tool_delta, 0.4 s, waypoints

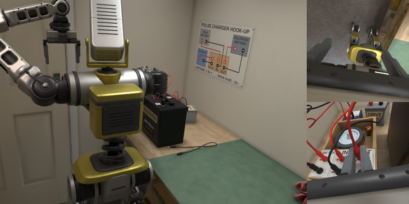R -73 612 1550, 73 38 57, 62 0 -79, 11. L -359 237 1041, 0 100 0, 89 0 45, 110. Base. Camera 754, 3 35 93, 100 -7 0

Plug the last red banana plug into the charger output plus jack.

R496504519500503501489 B500500500
